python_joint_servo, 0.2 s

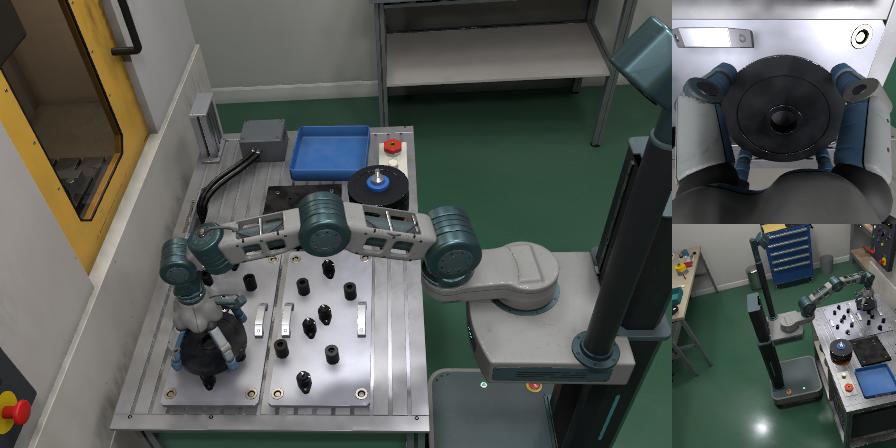R joints -6 -5 60 46 0 74 -35, 746 119 67, 0 0 -100, 69 72 0, 154, tips 0 -87 158, 86 0 158, 0 86 158, -87 0 158. Torso joints 590. Base. Camera 304 899 1203, 11 -70 -70, -99 -7 -9
arm.servo_j([-0.110, -0.079, 1.039, 0.802, -0.007, 1.298, -0.608])
arm.gripper.move(0.154)
arm.move_thumb(0.000, -0.087, 0.158)
arm.move_index(0.086, 0.000, 0.158)
arm.move_middle(0.000, 0.086, 0.158)
arm.move_ring(-0.087, 0.000, 0.158)
torso.move(0.590)
base.move(0.000, 0.000, 0.000)

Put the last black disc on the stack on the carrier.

arm.servo_j([-0.111, -0.077, 1.039, 0.793, -0.008, 1.310, -0.607])
arm.gripper.move(0.139)
arm.move_thumb(0.000, -0.049, 0.161)
arm.move_index(0.029, 0.000, 0.158)
arm.move_middle(0.000, 0.029, 0.159)
arm.move_ring(-0.030, 0.000, 0.159)
base.move(0.000, 0.000, 0.001)
